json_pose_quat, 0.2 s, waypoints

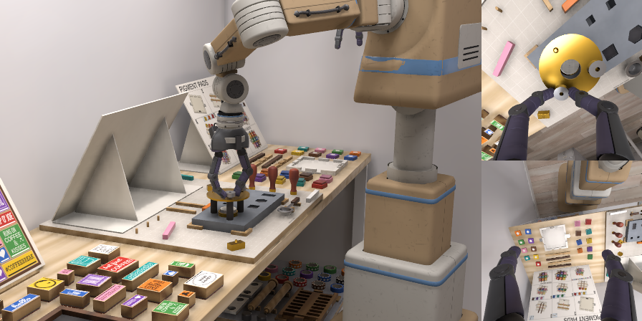R 286 -194 401, 0 0 -100, 0 100 0, 126, tips 0 -74 146, 0 74 147. L 265 447 104, -1 0 -100, -40 -92 0, 18, tips 0 17 145, 0 -17 146. Base. Camera -598 1701 540, 54 -81 -23, -83 -56 1
{"right": {"position": [0.286, -0.194, 0.401], "rotation": [0.001, -0.001, -1.000, 0.000], "gripper": 0.126, "thumb": [0.000, -0.074, 0.146], "index": [0.000, 0.074, 0.147]}, "left": {"position": [0.265, 0.447, 0.104], "rotation": [0.001, -0.979, 0.202, 0.003], "gripper": 0.018, "thumb": [0.000, 0.017, 0.145], "index": [0.000, -0.017, 0.146]}, "base": [0.000, 0.000, 0.000]}

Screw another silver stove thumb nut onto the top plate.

{"right": {"position": [0.286, -0.195, 0.401]}, "left": {"position": [0.265, 0.447, 0.103], "rotation": [0.001, -0.982, 0.189, 0.004], "gripper": 0.020, "thumb": [0.000, 0.019, 0.145], "index": [0.000, -0.020, 0.146]}}
